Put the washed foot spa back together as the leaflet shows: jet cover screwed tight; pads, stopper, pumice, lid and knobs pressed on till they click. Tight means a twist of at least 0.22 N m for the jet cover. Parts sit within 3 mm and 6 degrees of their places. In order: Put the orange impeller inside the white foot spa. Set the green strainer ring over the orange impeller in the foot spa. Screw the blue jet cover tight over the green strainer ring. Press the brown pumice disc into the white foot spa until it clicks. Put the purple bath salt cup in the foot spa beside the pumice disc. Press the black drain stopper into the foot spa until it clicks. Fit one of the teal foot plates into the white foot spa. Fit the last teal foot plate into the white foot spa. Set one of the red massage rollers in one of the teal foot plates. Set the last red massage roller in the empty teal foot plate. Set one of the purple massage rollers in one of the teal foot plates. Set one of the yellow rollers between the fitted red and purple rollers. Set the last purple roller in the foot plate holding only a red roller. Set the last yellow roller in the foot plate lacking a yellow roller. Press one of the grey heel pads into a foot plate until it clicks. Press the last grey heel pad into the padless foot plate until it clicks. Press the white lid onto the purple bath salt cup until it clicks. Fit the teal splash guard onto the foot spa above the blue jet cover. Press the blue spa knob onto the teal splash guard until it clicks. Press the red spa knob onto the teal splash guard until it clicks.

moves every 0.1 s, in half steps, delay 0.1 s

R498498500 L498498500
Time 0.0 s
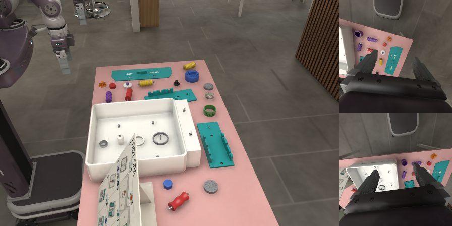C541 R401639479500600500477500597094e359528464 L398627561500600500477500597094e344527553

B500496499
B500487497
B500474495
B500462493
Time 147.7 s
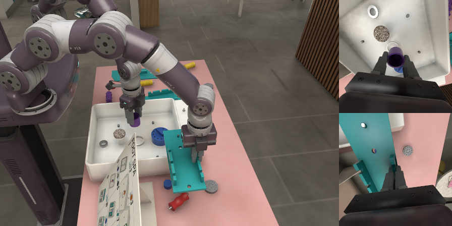C541 R521668390500600501599500515008e466569400 L466683448500600501546499589043e439566467

L500544492
L500540498500500498500
L500536500
L498532500
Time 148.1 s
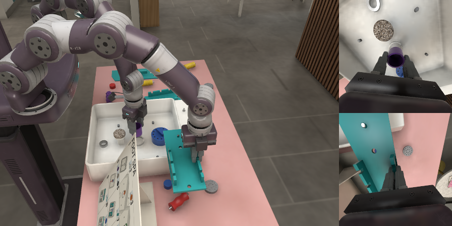C541 R521668390500600501599500515008e466569400 L467693446500600501545499589043e441574464

L498526500
L498520502
L496514502
L496508502
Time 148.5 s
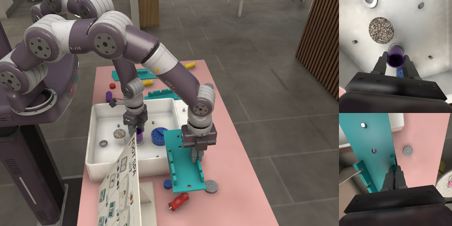C541 R521668390500600501599500515008e466569400 L467699446500600501545499589043e442579463

L498504502
hold
hold
hold
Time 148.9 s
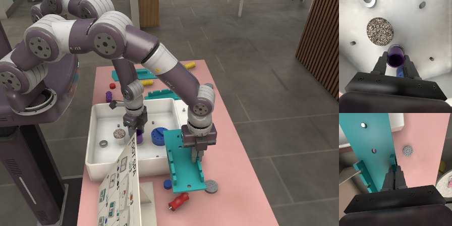C541 R521668390500600501599500515008e466569400 L467700446500600501545499589043e442579463

hold
L500500502
hold
L500500502
L500500502
L500502504
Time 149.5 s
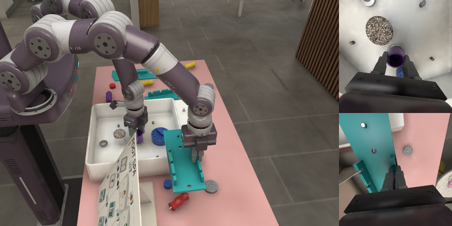C541 R521668390500600501599500515008e466569400 L467700446500600501545499589043e443580463

L500502504
L498502502
L496502500
hold
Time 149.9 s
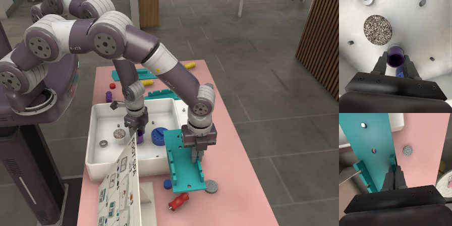C541 R521668390500600501599500515008e466569400 L468701446500600501545499589043e443580463

L498498502
hold
hold
hold
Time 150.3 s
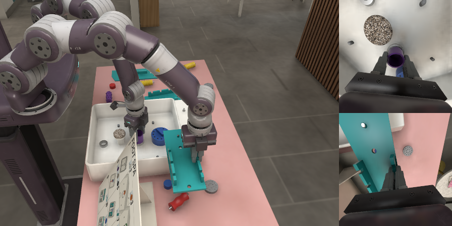C541 R521668390500600501599500515008e466569400 L468701446500600501545499589043e443580463

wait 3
L496498502
hold
L498500504
hold
hold
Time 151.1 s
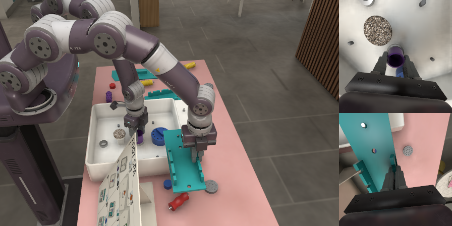C541 R521668390500600501599500515008e466569400 L467701446500600501545499589043e443580463

L498502502
hold
L498498502
hold
L498498500
